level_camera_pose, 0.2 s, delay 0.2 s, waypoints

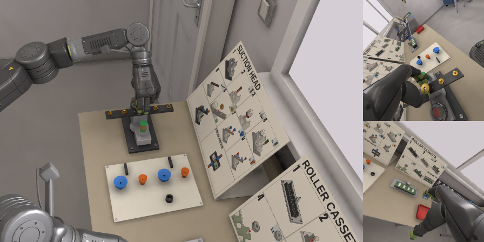R -58 661 239, 0 100 0, 100 0 7, 96, tips 15 -12 123, 21 106 124, 4 106 125, -13 107 122, -28 104 102. L -35 836 804, 0 100 -1, -32 1 95, 22, tips 15 -27 124, 23 -65 125, 6 -64 125, -10 -42 56, -22 -42 51. Base. Camera 954, 8 74 67, 99 -11 0
R485665310500600500600500507096t500500500i500500500m500500500r500500500l500500500 L491709451500600499468501595022t500500500i500500500m500500500r500500500l500500500 B500500500

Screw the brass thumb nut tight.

L491709451500600500457500590026t500502500i500497500m500498500l501500500 B499500500
